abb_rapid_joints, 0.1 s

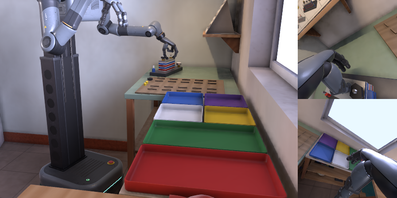R joints 11 18 -3 143 15 -115 20, 452 -244 1163, 0 0 -100, 100 0 0, 96, tips 17 -13 122, 29 106 123, 6 107 125, -18 107 121. L joints -31 35 11 118 14 -60 42, 375 523 923, 0 0 -100, -79 -61 0, 38, tips 7 -22 122, 26 -76 125, 6 -76 124, -13 -40 66. Torso joints 786. Base. Camera 1191 -1301 1198, -45 85 -28, 88 47 0
T_ROB_R: MoveAbsJ [11.4,18.0,-2.8,143.5,14.5,-115.2,19.8], vmax, fine, tool0;
T_ROB_R: g_MoveTo 96.0;
T_ROB_R: Set_thumb [16.8,-12.6,122.0];
T_ROB_R: Set_index [29.1,106.0,123.5];
T_ROB_R: Set_middle [5.6,106.9,124.6];
T_ROB_R: Set_ring [-18.0,106.8,121.1];
T_ROB_L: MoveAbsJ [-30.7,34.8,11.2,117.6,13.6,-60.3,42.4], vmax, fine, tool0;
T_ROB_L: g_MoveTo 37.8;
T_ROB_L: Set_thumb [6.9,-21.5,121.7];
T_ROB_L: Set_index [26.2,-75.6,124.6];
T_ROB_L: Set_middle [5.6,-76.1,124.4];
T_ROB_L: Set_ring [-13.1,-39.9,66.3];
Set_torso [786.3];
Set_base [0.0,0.0,0.0];

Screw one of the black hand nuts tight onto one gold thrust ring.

T_ROB_R: MoveAbsJ [11.2,18.0,-2.5,143.7,14.7,-115.2,19.6], vmax, fine, tool0;
T_ROB_L: MoveAbsJ [-31.4,32.5,8.8,120.7,9.7,-61.9,44.7], vmax, fine, tool0;
T_ROB_L: g_MoveTo 37.1;
T_ROB_L: Set_thumb [15.9,-22.5,122.7];
T_ROB_L: Set_index [26.5,-74.9,124.5];
T_ROB_L: Set_middle [5.6,-76.2,124.4];
T_ROB_L: Set_ring [-13.3,-40.1,65.9];
Set_base [0.3,0.0,-0.2];
